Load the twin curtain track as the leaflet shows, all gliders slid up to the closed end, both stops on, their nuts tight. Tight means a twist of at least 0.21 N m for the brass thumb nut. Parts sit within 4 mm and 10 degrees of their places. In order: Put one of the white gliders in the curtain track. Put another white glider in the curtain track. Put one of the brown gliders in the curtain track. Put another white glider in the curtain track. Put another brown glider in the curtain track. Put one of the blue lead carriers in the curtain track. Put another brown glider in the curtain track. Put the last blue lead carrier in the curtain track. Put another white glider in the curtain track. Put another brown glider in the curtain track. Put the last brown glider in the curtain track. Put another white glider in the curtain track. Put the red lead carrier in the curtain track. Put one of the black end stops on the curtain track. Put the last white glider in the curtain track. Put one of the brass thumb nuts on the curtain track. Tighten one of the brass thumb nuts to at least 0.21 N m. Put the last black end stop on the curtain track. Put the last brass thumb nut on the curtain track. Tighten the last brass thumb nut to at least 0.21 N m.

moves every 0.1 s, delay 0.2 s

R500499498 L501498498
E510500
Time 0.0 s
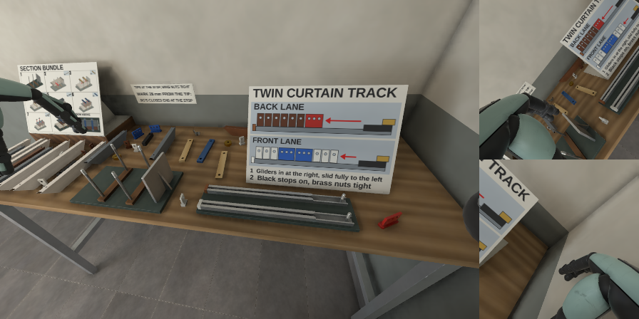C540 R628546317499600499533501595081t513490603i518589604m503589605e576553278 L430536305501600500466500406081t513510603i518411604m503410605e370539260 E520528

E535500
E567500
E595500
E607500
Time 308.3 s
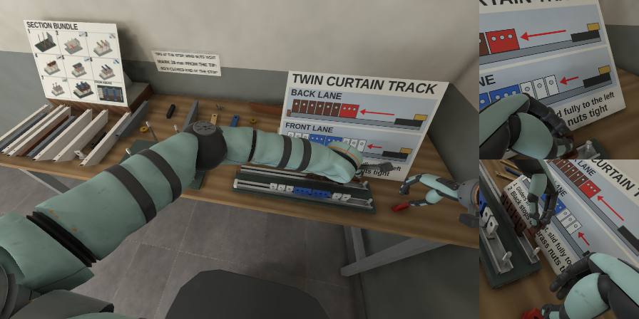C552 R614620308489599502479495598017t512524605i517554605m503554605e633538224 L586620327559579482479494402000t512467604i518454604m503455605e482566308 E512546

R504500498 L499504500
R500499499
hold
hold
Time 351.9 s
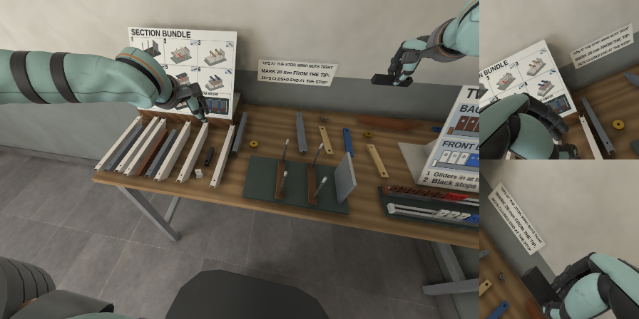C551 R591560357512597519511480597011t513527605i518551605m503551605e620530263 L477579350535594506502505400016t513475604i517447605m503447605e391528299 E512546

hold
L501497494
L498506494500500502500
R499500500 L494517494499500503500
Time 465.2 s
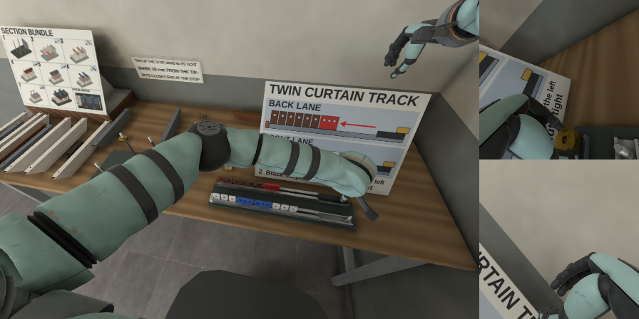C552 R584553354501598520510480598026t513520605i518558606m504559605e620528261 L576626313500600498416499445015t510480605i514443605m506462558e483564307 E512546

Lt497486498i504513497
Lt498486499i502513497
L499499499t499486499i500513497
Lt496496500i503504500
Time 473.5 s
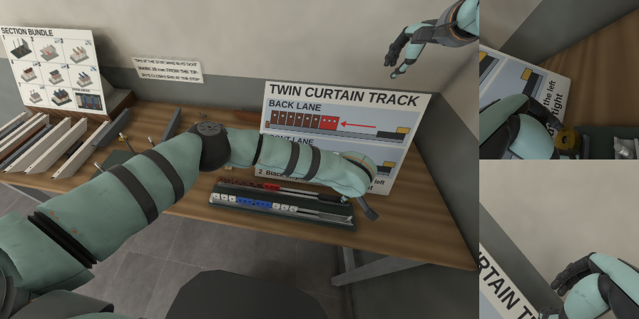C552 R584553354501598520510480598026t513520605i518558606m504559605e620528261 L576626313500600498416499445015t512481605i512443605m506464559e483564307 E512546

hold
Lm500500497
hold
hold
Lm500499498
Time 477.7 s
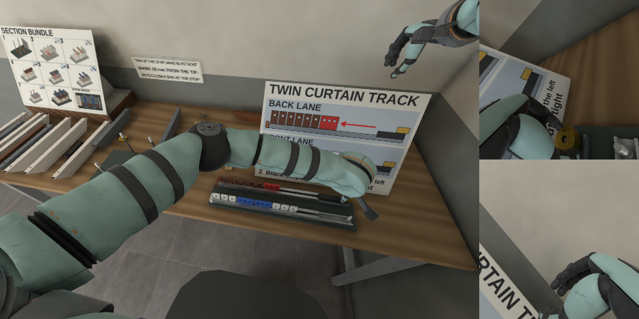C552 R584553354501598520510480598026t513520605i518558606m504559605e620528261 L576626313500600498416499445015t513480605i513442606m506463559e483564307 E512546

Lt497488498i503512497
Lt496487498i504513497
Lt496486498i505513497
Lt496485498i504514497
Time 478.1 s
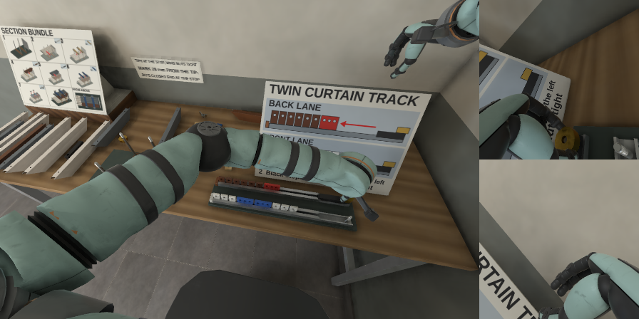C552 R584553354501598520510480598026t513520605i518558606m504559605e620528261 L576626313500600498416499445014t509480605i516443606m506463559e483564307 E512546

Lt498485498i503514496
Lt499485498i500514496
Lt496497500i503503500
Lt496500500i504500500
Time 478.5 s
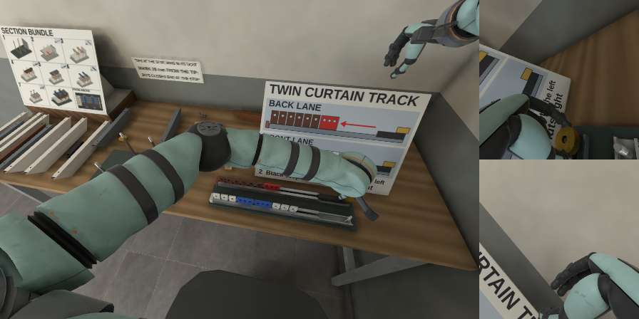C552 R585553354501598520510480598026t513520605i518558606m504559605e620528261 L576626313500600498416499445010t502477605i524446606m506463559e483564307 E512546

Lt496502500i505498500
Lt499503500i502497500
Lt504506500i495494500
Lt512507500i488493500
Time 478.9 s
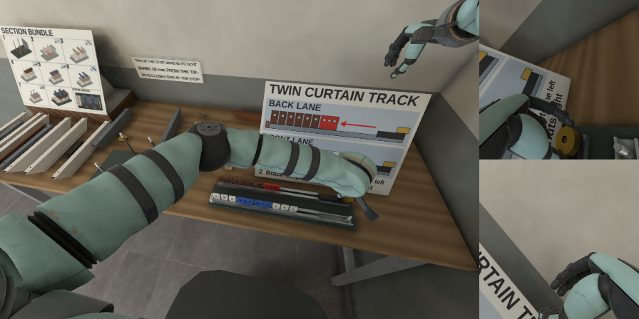C552 R585553354501598520510480598026t513520605i518558606m504559605e620528261 L576626313500600498416499445010t496477605i529446606m506463559e483564307 E512546

Lt516506500i485494500
Lt513502499i489498499
Lt507496499i494505499
Lt502489498i499511498
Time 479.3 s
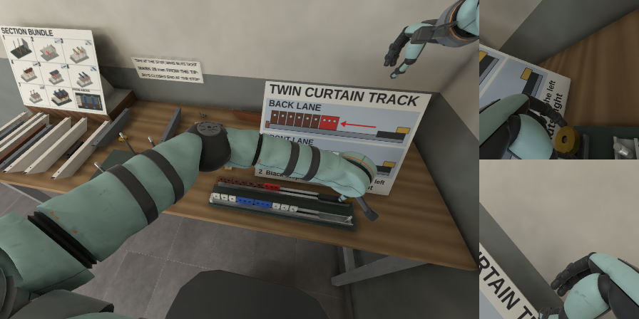C552 R584553354501598520510480598026t513520605i518558606m504559605e620528261 L576626313500600498416499445020t512484605i514438606m506463559e483564307 E512546

Lt501487498i501514498
Lt498489498
Lt497489498i502512497
Lt496488498i503512497
Lt496488498i505512497
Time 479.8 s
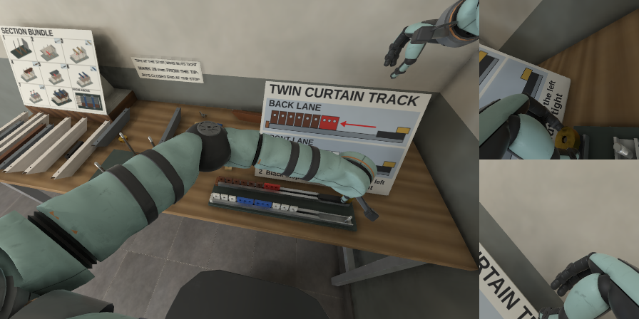C552 R584553354501598520510480598026t513520605i518558606m504559605e620528261 L576626313500600498416499445015t512480604i512443606m506463559e483564307 E512546

Lt495487498i505513497
Lt496486498i505513497
Lt497485498i503514496
Lt498485498i501514496
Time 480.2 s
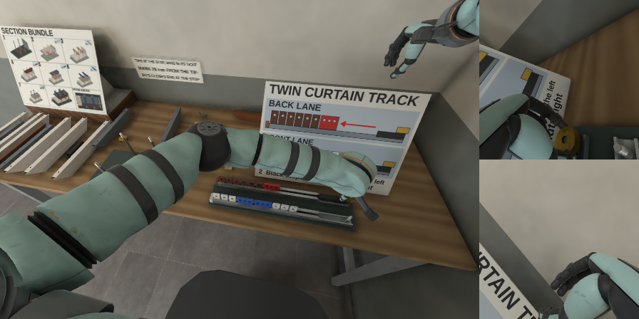C552 R584553354501598520510480598026t513520605i518558606m504559605e620528261 L576626313500600498416499445013t506479605i520444606m506463559e483564307 E512546

Lt500485498i499514496
Lt496498500i503502500
Lt495501500i504498500
Lt497503500i503497500
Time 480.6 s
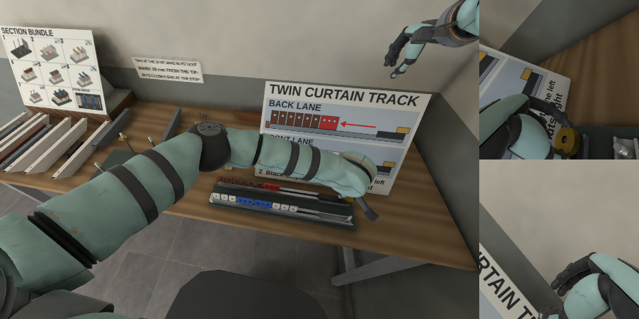C552 R585553354501598520510480598026t513520605i518558606m504559605e620528261 L576626313500600498416499445007t499475604i526448605m506463559e483564307 E512546

Lt502505500i498495500
Lt509507500i491493500
Lt515507500i486493500
Lt515505500i487495500
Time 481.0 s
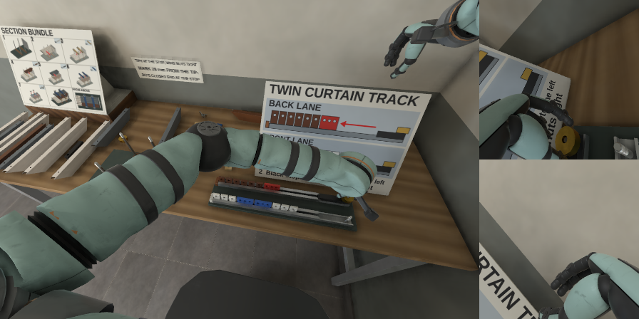C552 R585553354501598520510480598026t513520605i518558606m504559605e620528261 L576626313500600498416499445014t499480605i525442606m506463559e483564307 E512546

Lt509499499i492502499
Lt504492499i497509499
Lt502487498i501514498
Lt498488498i502513498
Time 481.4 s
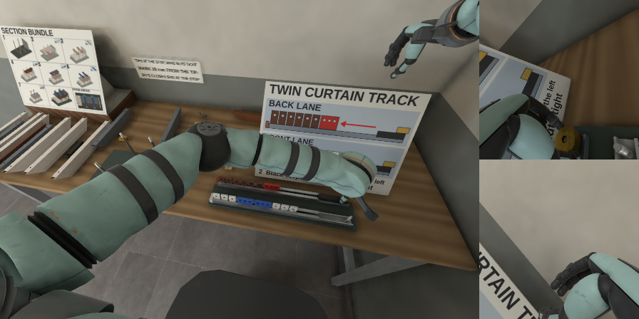C552 R585553354501598520510480598026t513520605i518558606m504559605e620528261 L576626313500600498416499445017t513482604i512441605m506463559e483564307 E512546

hold
Lt497489497i503512497
Lt497488498i504512497
Lt496487498i505513497
Lt496486498i504513497
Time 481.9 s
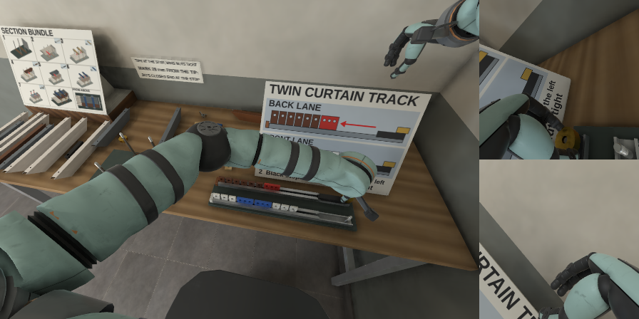C552 R584553354501598520510480598026t513520605i518558606m504559605e620528261 L576626313500600498416499445015t512480605i513443606m506463559e483564307 E512546

Lt496485498i503514497
Lt498485498i502514496
Lt500485498
Lt496497500i503503500
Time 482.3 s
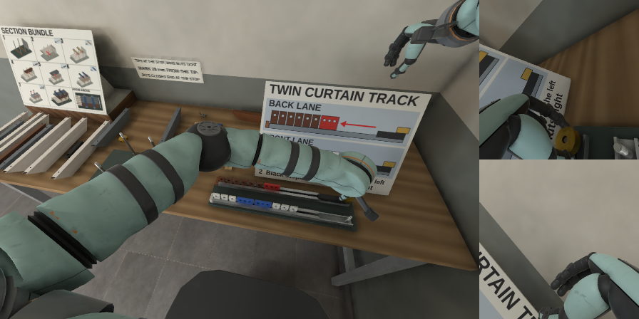C552 R584553354501598520510480598026t513520605i518558606m504559605e620528261 L576626313500600498416499445011t503478605i522445606m506463559e483564307 E512546

Lt496500500i504500500
Lt495502500i504498500
L499499499t500504500i501496500
Lt506506500i494493500
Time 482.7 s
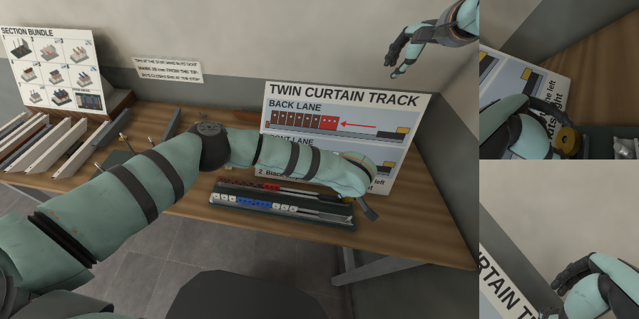C552 R585553354501598520510480598026t513520605i518558606m504559605e620528261 L576626313500600498416499445009t497476605i527447606m506463559e483564307 E512546

Lt513507500i487493500
Lt515506500i485495500
Lt512502499i490500499
Lt506495499i495506499
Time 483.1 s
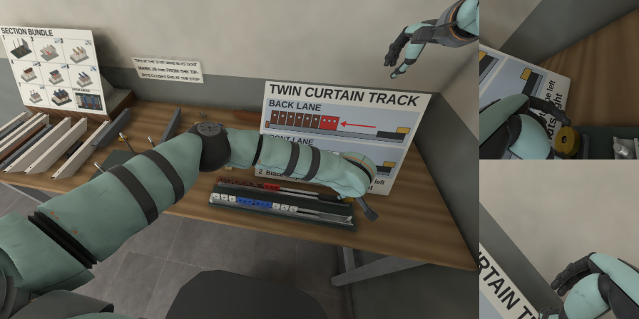C552 R584553354501598520510480598026t513520605i518558606m504559605e620528261 L576626313500600498416499445017t502481605i522440606m506463559e483564307 E512546

Lt502488498i500512498
Lt501486498i502513498
Lt498488498
Lt497489497i502512497
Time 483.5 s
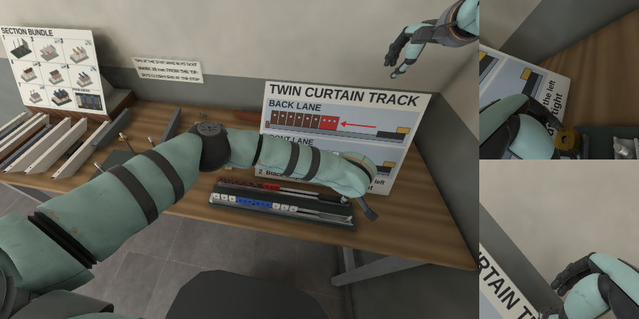C552 R585553354501598520510480598026t513520605i518558606m504559605e620528261 L576626313500600498416499445015t513481604i512442605m506463559e483564307 E512546

Lt496488498i503512497
Lt496488498i504512497
Lt496486498i505513497
Lt496485498i504513497
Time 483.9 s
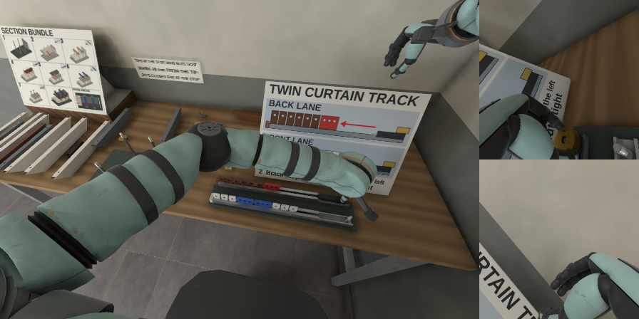C552 R585553354501598520510480598026t513520605i518558606m504559605e620528261 L576626313500600498416499445014t510480605i515443606m506463559e483564307 E512546

Lt497485498i503514497
Lt499484498
Lt501485498i499514496
Lt496499500i504501500
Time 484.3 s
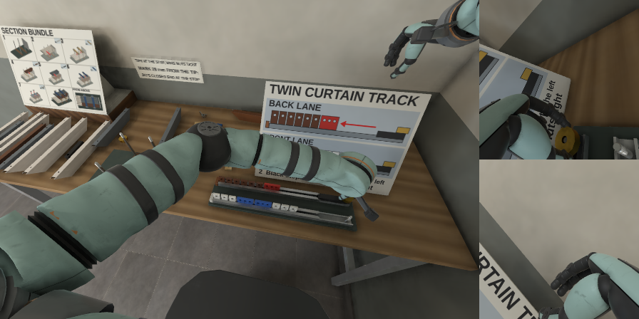C552 R585553354501598520510480598026t513520605i518558606m504559605e620528261 L576626313500600498416499445010t502477605i523446606m506463559e484564307 E512546

Lt495501500i505498500
Lt497503500i503497500
Lt503505500i497494500
Lt511507500i490493500
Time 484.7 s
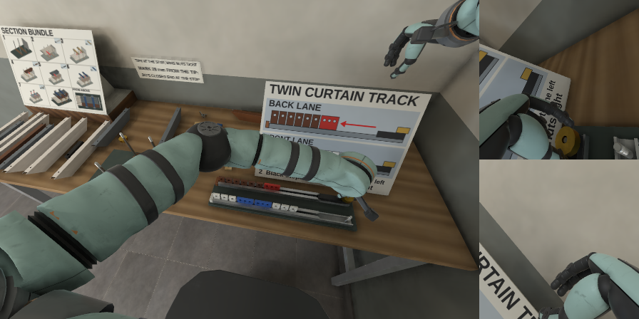C552 R585553354501598520510480598026t513520605i518558606m504559605e620528261 L576626313500600498416499445010t497477605i528446606m506463559e483564307 E512546

Lt515507500i485493500
Lt513504499i487497499
Lt508498499i493503499
Lt504490498i499510498
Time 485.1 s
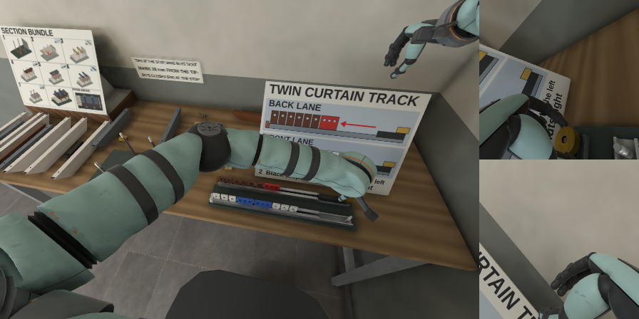C552 R584553354501598520510480598026t513520605i518558606m504559605e620528261 L576626313500600498416499445020t508483605i517439606m506463559e483564307 E512546

Lt501486498i501514498
Lt498488498i502512498
hold
Lt497488498i503512497
Lt496488498i504512497
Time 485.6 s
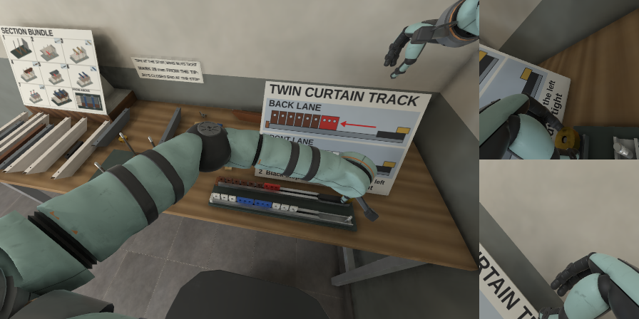C552 R585553354501598520510480598026t513520605i518558606m504559605e620528261 L576626313500600498416499445015t512480604i513443606m506463559e483564307 E512546

Lt496487498i505513497
Lt496486498i505513497
Lt497485498i503514497
Lt498484498i501514497
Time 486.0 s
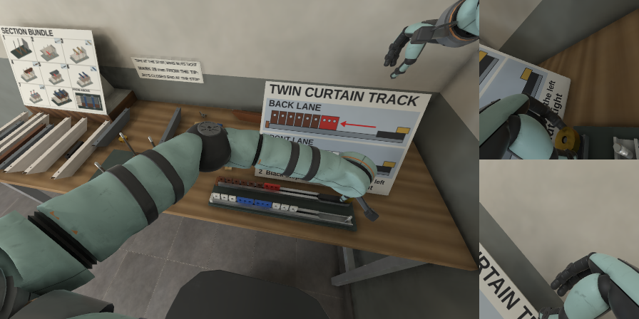C552 R585553354501598520510480598026t513520605i518558606m504559605e620528261 L576626313500600498416499445014t508480605i517443606m506463559e483564307 E512546

hold
Lt496497500i503502500
Lt496501500i505499500
Lt496502500i504498500
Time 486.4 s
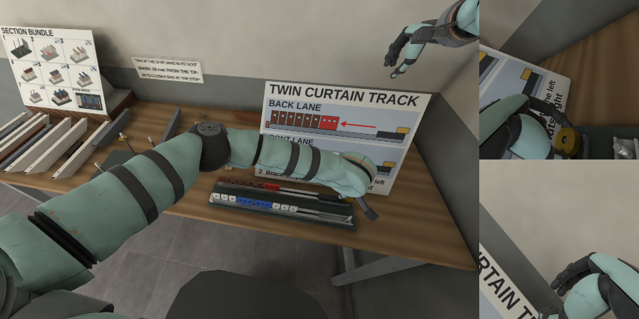C552 R585553354501598520510480598026t513520605i518558606m504559605e620528261 L576626313500600498416499445008t500476605i525447606m506463559e484564307 E512546

Lt501504499i500495499
Lt508507500i493493500
Lt514507500i486493500
Lt515506500i485495500
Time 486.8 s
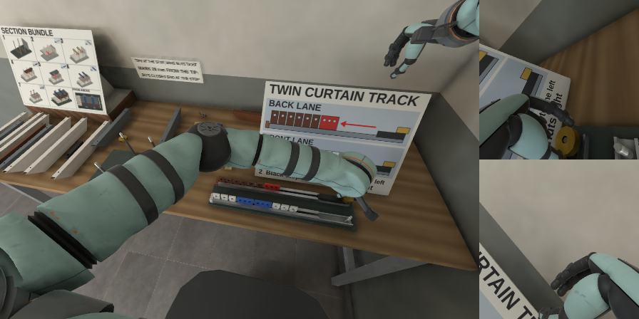C552 R584553354501598520510480598026t513520605i518558606m504559605e620528261 L576626313500600498416499445012t497478605i527444606m506463559e483564307 E512546

Lt510500499i490501499
Lt505493499i497508499
Lt502487498i501513498
Lt498487498i502513498
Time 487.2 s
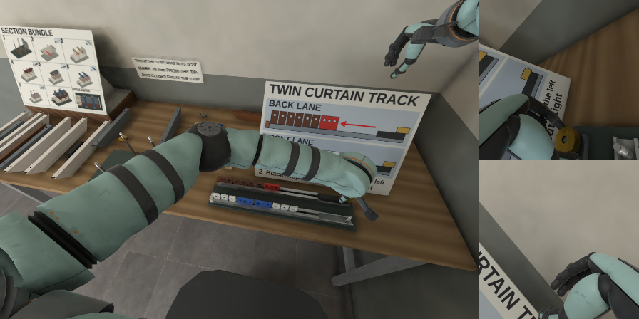C552 R585553354501598520510480598026t513520605i518558606m504559605e620528261 L576626313500600498416499445019t513483604i512440605m506463559e483564307 E512546

Li502512497
Lt497489498
Lt497488498i504512497
Lt496487498i505512497
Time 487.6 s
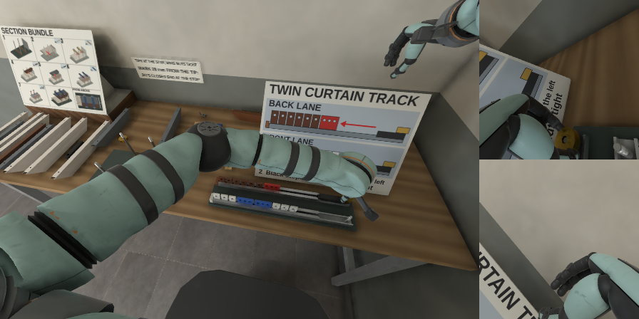C552 R585553354501598520510480598026t513520605i518558606m504559605e620528261 L576626313500600498416499445015t512480605i513443606m506463559e483564307 E512546

L498499499t496486498i505513497
Lt497485498i504514497
Lt498485498
Lt499485498i500514496
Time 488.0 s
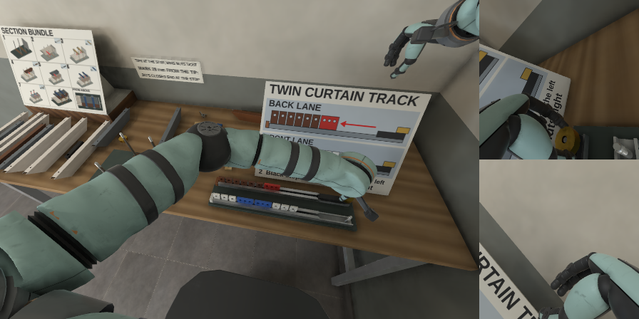C552 R584553354501598520510480598026t513520605i518558606m504559605e620528261 L576626313500600498416499445013t506479605i520444606m506463559e483564307 E512546

Lt496497500i503503500
Lt496500500i504501500
Lt496502500i505498500
Lt499503500i502497499
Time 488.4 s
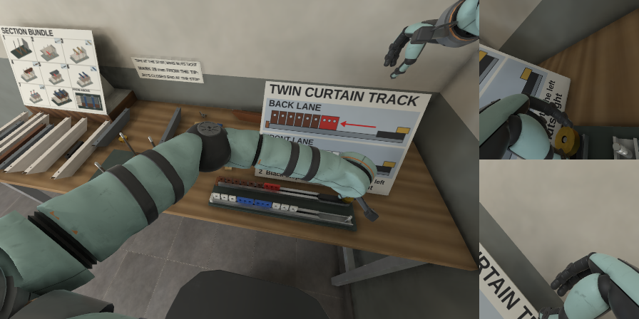C552 R585553354501598520510480598026t513520605i518558606m504559605e620528261 L576626313500600498416499445009t498476605i526447606m506463559e483564307 E512546

Lt505506500i496494500
Lt512507500i488493500
Lt515507500i484494500
Lt512503499i488498499
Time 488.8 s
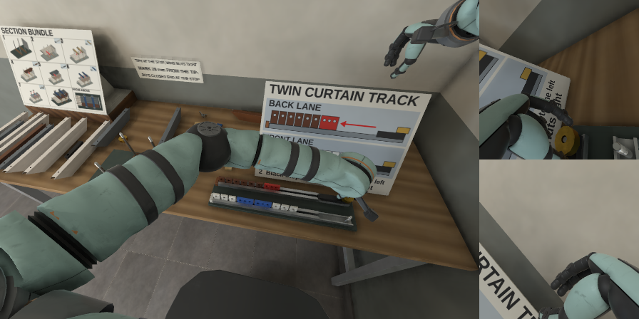C552 R584553354501598520510480598026t513520605i518558606m504559605e620528261 L576626313500600498416499445014t500480605i526442606m506463559e483564307 E512546

Lt507496499i495505499
Lt503489498i500511498
Lt501486498i501514498
Lt498489498
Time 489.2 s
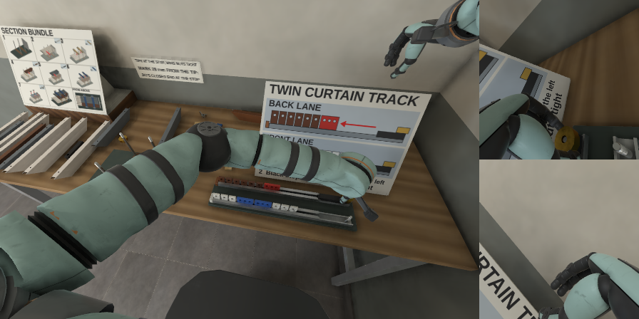C552 R585553354501598520510480598026t513520605i518558606m504559605e620528261 L576626313500600498416499445017t513482604i513441605m506463559e483564307 E512546

Lt497489498i502512498
Lt497489498i504512497
Lt496488498i505512497
Lt496487498i505513497
Lt496486498i504513497
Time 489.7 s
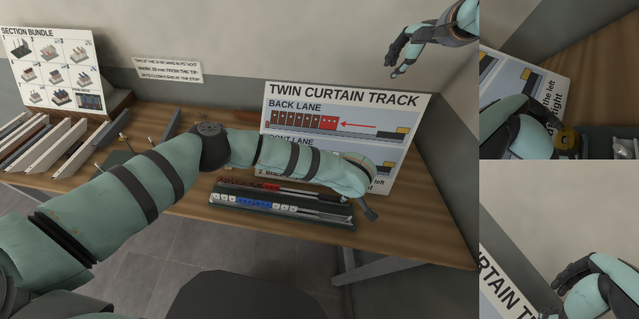C552 R584553354501598520510480598026t513520605i518558606m504559605e620528261 L576626313500600498416499445014t510480605i515443606m506463559e483564307 E512546

Lt497485498i503514496
Lt499485498i501514496
Lt500485498i499514496
Lt496498500i503502500
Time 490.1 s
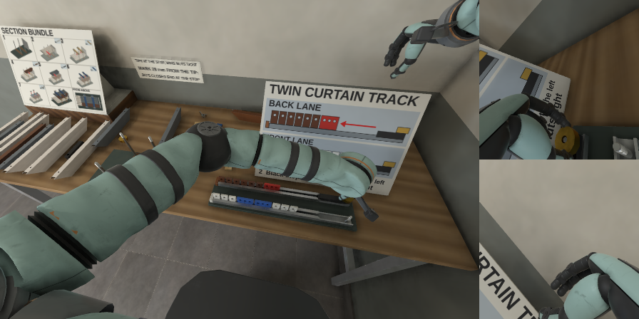C552 R584553354501598520510480598026t513520605i518558606m504559605e620528261 L576626313500600498416499445010t503477605i523446606m506463559e483564307 E512546

Lt495502500i504498500
Li503497500
Lt502505500i498495500
Lt509507500i491493500
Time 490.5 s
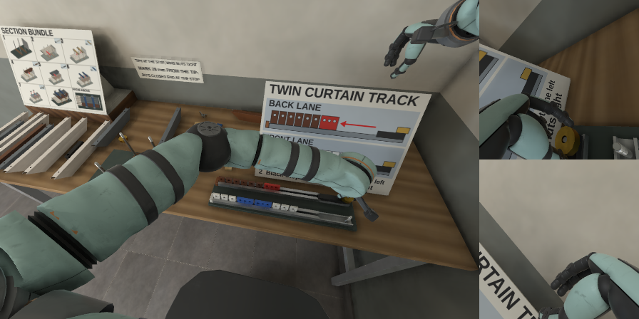C552 R585553354501598520510480598026t513520605i518558606m504559605e620528261 L576626313500600498416499445009t497477605i528447606m506463559e483564307 E512546

Lt515507500i486493500
Lt515505500i487495500
Lt509499499i492502499
Lt504492499i497509499
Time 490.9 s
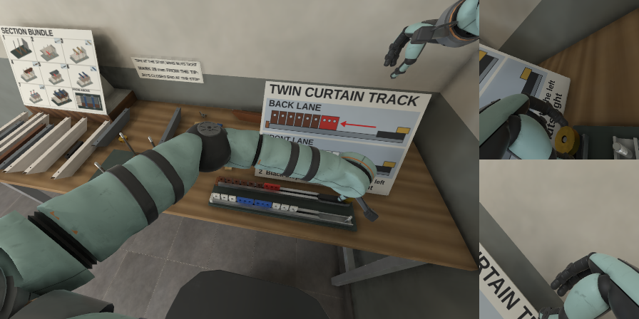C552 R584553354501598520510480598026t513520605i518558606m504559605e620528261 L576626313500600498416499445020t507483605i518439606m506463559e483564307 E512546

Lt502487498i501514498
Lt498488498i502513498
hold
Lt497489498i503512497
Lt497488498i504512497
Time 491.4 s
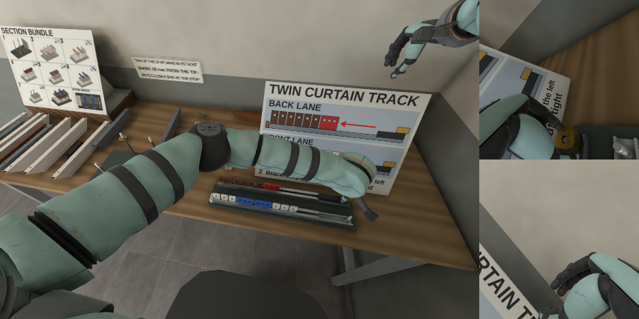C552 R585553354501598520510480598026t513520605i518558606m504559605e620528261 L576626313500600498416499445015t513480605i513442606m506463559e483564307 E512546

Lt496487497i505513496
Lt496486497i504513496
Lt497485498i503514497
Lt498485499i502514497
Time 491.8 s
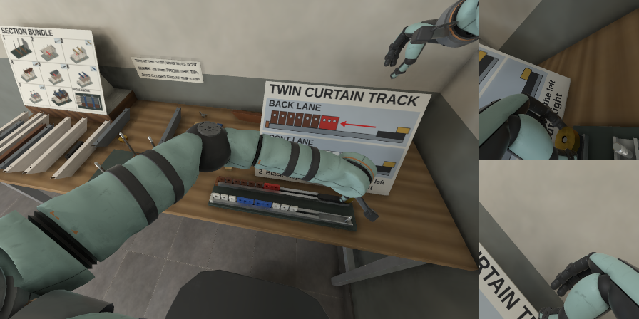C552 R584553354501598520510480598026t513520605i518558606m504559605e620528261 L576626313500600498416499445014t509480605i517443606m506463559e483564307 E512546

Lt500485499i500514497
Lt496497500i503503500
Lt496500500i504499500
Lt496502500i504498500
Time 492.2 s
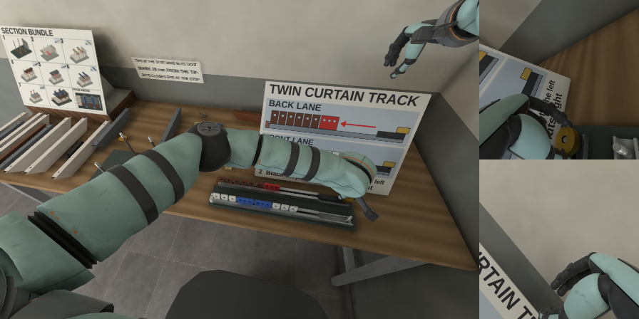C552 R585553354501598520510480598026t513520605i518558606m504559605e620528261 L576626313500600498416499445008t500476605i525447606m506463559e483564307 E512546

Lt499504499i500496499
Lt506506500i494493500
Lt513507500i487493500
Lt516506500i485494500
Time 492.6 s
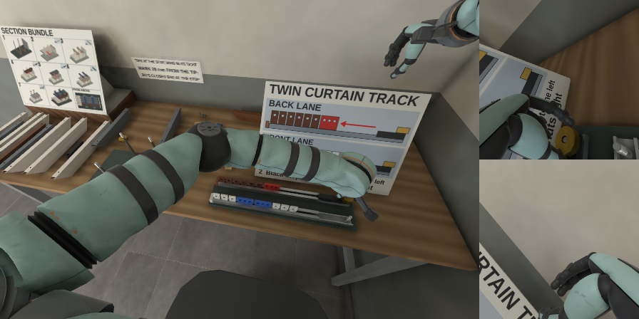C552 R584553354501598520510480598026t513520605i518558606m504559605e620528261 L576626313500600498416499445012t497478605i528445605m506463559e483564307 E512546

Lt512502499i490500499
Lt506495499i496506499
Lt502488498i500512498
Lt500487498i501513498
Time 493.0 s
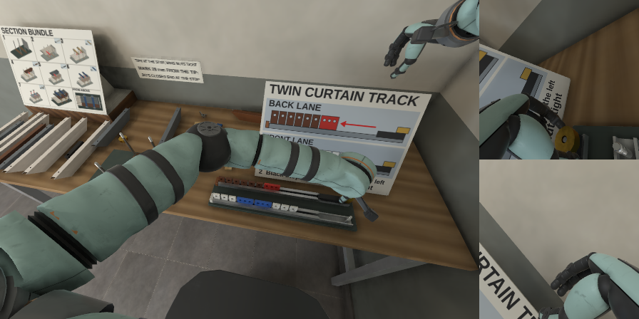C552 R585553354501598520510480598026t513520605i518558606m504559605e620528261 L576626313500600498416499445020t513483604i513439605m506463559e483564307 E512546

Lt497489498
Lt497489498i502512498
Lt497488498i504512497
Lt496488498i505513497
Lt496487498i505513497
